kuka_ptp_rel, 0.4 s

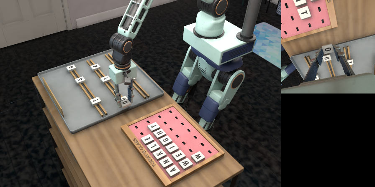R joints -4 43 8 97 -8 41 -74, 547 86 84, 0 0 -100, 100 0 0, 41. Torso joints 407. Base. Camera 976 943 957, -38 -65 -66, -85 52 -1

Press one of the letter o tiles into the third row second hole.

PTP_REL {A1 -10.35, A2 -0.68, A3 0.27, A4 1.20, A5 -0.24, A6 -0.50, A7 10.85}
GRIP(29.9)
